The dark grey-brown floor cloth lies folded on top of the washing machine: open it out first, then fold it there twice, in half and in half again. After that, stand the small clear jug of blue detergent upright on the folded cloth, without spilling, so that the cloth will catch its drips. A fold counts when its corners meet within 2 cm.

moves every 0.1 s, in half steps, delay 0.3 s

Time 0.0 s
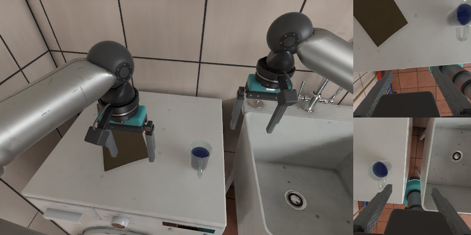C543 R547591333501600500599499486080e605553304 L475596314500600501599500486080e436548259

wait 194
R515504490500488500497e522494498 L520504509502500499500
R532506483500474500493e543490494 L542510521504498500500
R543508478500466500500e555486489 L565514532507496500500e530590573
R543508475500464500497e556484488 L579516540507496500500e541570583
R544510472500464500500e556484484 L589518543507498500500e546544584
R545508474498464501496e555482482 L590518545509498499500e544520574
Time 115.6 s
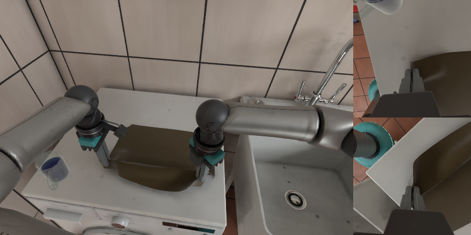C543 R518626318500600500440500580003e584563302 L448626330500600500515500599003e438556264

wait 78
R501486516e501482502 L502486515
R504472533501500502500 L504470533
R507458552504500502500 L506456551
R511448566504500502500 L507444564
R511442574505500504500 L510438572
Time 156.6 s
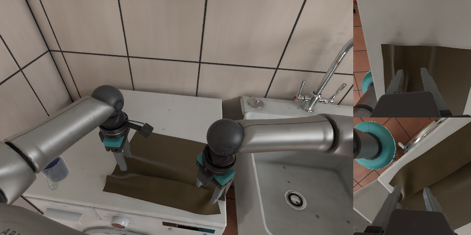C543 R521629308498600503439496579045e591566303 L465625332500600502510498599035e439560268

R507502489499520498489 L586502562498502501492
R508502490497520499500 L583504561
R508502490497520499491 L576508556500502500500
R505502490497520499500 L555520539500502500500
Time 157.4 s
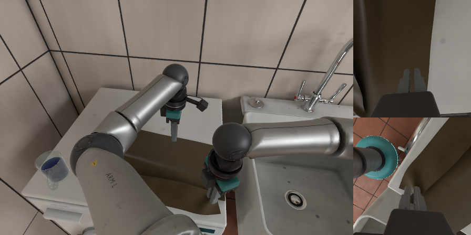C543 R524629304499600500465499594006e593568303 L500627356500600500513500599007e465575298

R501518497500500500504 L500508500502500499497
R500512500500500500504
R501504502500500500497
hold
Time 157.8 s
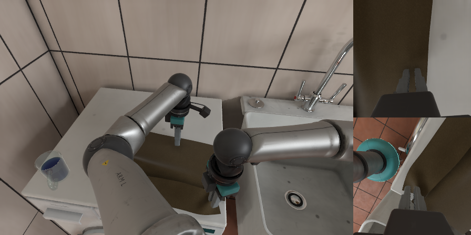C543 R525632302500600500471500596006e593568302 L502634358500600500514500599010e468578299

hold
hold
R500500500
hold
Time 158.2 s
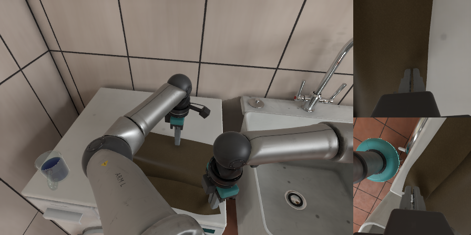C543 R525633302500600500471500596004e593569302 L502634358500600500514500599004e468578299

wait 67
R500508500 L500504500
R503516501 L500508500
R503518501 L500510500
R503518501 L500510500
R502518499 L500510500
R502516499 L500510500
R501510502
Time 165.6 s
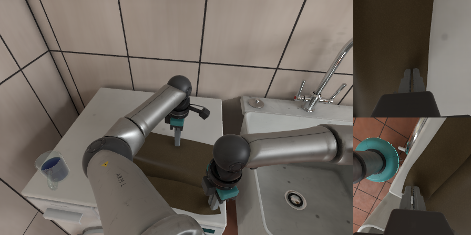C543 R526636302500600500471500596004e593570302 L502636358500600500514500599004e468578299

hold
hold
hold
hold
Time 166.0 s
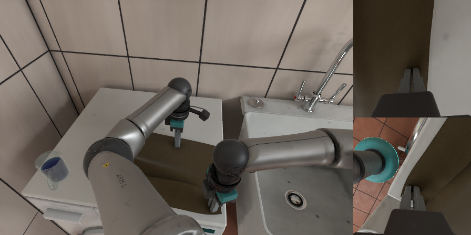C543 R526639302500600500471500596004e594572301 L502637358500600500514500599004e468579299

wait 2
L498504501
R499502503 L493504511500498500500
R498502504 L488504522500496500500
R496502505 L484502527498496501500
R497502507 L484502527499496503500
R497502507 L484504527501494502500
R496502505 L484502527
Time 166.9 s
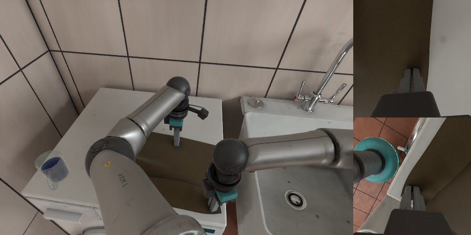C543 R526639303500600500471500596004e593572301 L501637360500600500512500599004e469579299

R496502505 L483502530500496500500
R496502505 L483502530500494500500
R496502505 L485502528501494502500
R496502505 L485502528501496502500
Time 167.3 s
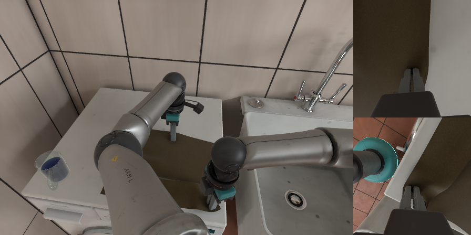C543 R525639304500600500471500596004e593572301 L498637365500600500509500600004e473578302

R496502505 L487502527500496500500
R496502505 L488502522500496500500
L492502514
hold
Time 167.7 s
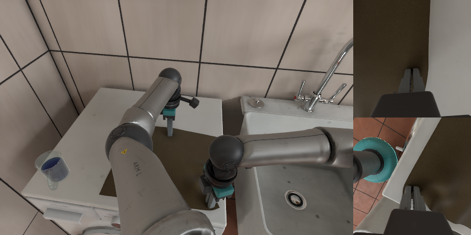C543 R524639305500600500471500596004e592572301 L495637371500600500506500600004e478576306

hold
hold
hold
hold
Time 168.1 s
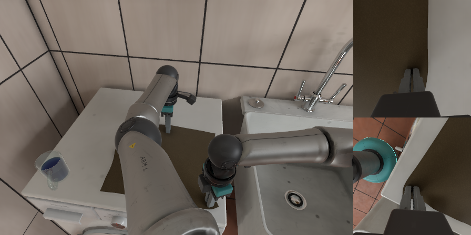C543 R524639306500600500471500596004e591572301 L493637374500600499504501600004e481574308

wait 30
R500478500 L500476500
R499454503500500500505 L496448498500500500509
R500440512501504502500 L481434488
R500440523499508503518 L463440471500502500520
R500458545497516507500 L438462454500506500500
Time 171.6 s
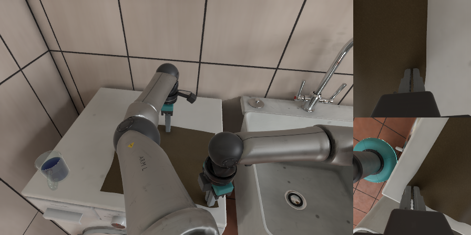C543 R524636306500600500471500596004e592571302 L493634374500600500504500600005e481574308

R498480565497526511527 L419484442500506500525e415496444
R499494577499532513500 L413496437499506498500e418490441
R499496581500532512526 L413498437497508499524
R499498581500530512500 L414498438497508499500
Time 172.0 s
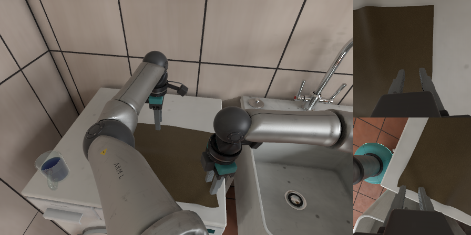C543 R524625313496600499480500598029e593565303 L483623367499600501507499600033e469571303

R499498577500530512517 L420496444499506498513
R498498560499524510500 L440496457500504500500
R499498543500516507500 L461498472
R500500523500508504500 L483500487500502500500
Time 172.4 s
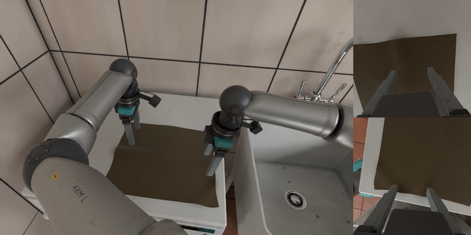C543 R524624330487599501503500600063e594566303 L464623354500600500512500599066e453568289

R500500507501504502500
R500500500
L500500500
hold
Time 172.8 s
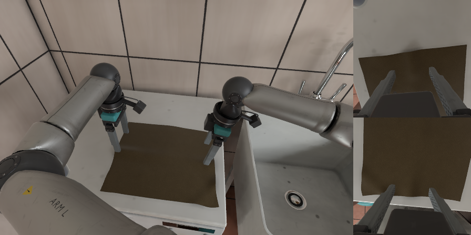C543 R523624338482598502514501599068e593566303 L457622349500600500514500599068e447566281

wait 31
R500520500 L503520501
R500540500 L503540501
R500550500 L502550499
R501548502e495516496 L502548499
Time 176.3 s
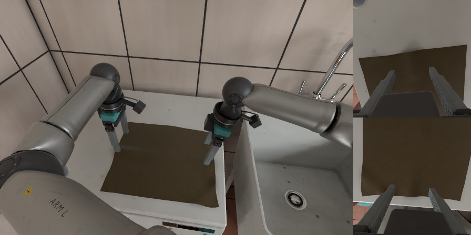C543 R523624338483598502514500599068e593566303 L457622349500600500514500599068e447566281

R500538500 L502538499
R500526500 L503526501
R500522500 L500520500
R500518500 L500518500
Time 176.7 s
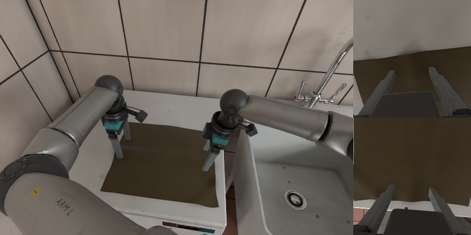C543 R524633338483598502514500599068e592570302 L457632349500600500514500599068e448569281

R500510500 L500512500
hold
hold
hold
